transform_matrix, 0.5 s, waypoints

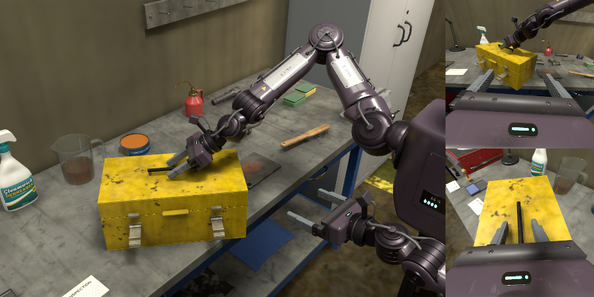R 408 -658 198, 63 -52 -57, -63 -77 0, 50. L 328 -259 248, -5 -99 -14, -100 5 0, 110. Camera 1019 107 904, -61 -57 -55, -68 73 0
right matrix: 0.442 -0.634 0.634 0.408 -0.362 -0.773 -0.521 -0.658 0.821 0.001 -0.572 0.198; gripper: 0.050
left matrix: -0.011 -0.999 -0.052 0.328 -0.136 0.053 -0.989 -0.259 0.991 -0.004 -0.136 0.248; gripper: 0.110

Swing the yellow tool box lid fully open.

right matrix: 0.446 -0.633 0.633 0.408 -0.363 -0.774 -0.518 -0.657 0.818 0.001 -0.575 0.197; gripper: 0.013
left matrix: -0.011 -0.999 -0.052 0.329 -0.136 0.053 -0.989 -0.259 0.991 -0.003 -0.136 0.248
